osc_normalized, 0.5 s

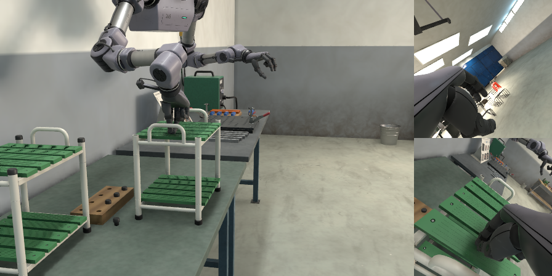R 370 -477 290, 1 -5 -100, -30 95 -5, 0, tips 14 46 123, 21 51 126, 5 47 123, -11 40 62, -27 38 56. L 394 281 430, 62 -11 -77, -74 24 -63, 43, tips 15 -18 124, 23 -76 126, 5 -75 126, -11 -40 66, -27 -38 60. Base. Camera 1137 -1587 556, -49 85 -21, 87 50 0

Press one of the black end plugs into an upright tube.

[0.000, 0.001, 0.066, 0.000, 0.000, 0.000, 1.00, -0.014, -0.056, 0.053, 0.006, 0.030, 0.018, 0.000, 0.022, 0.018, 0.000, 0.006, -0.018, -0.001, 0.006, -0.021, 0.000, 0.000, 0.000, 0.000, 0.000, 0.000, 0.11, 0.000, 0.000, 0.000, 0.000, 0.000, 0.000, 0.000, 0.000, 0.000, 0.000, 0.000, 0.000, 0.000, 0.000, 0.000, 0.000, 0.000, 0.000]
